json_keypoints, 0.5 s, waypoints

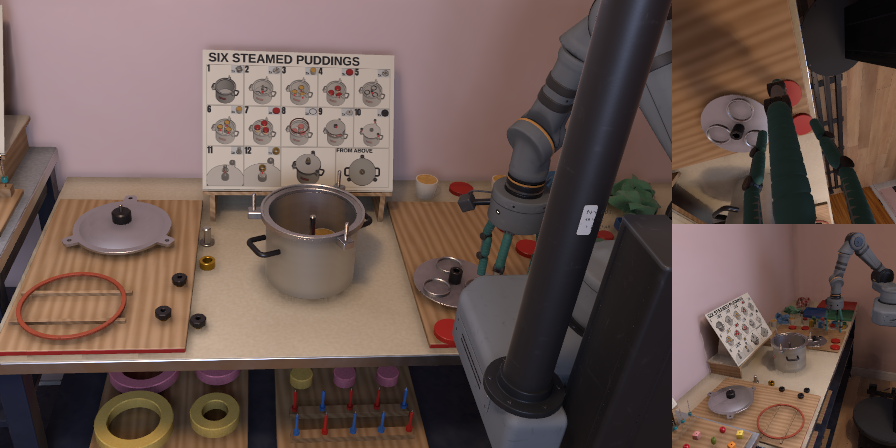R 376 22 105, 0 0 -100, -90 -44 0, 84. Base. Camera -600 474 864, 83 -12 -54, -10 -99 7
{"arm": {"points": [375.5, 22.1, 225.5, 422.7, 45.3, 105.7, 329.1, -1.0, 105.3]}, "base": [0.0, 0.0, 0.000]}

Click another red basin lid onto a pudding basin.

{"arm": {"points": [361.4, -4.4, 175.5, 407.8, 18.9, 55.3, 314.4, -27.8, 55.6]}, "base": [0.0, 0.4, 0.000]}
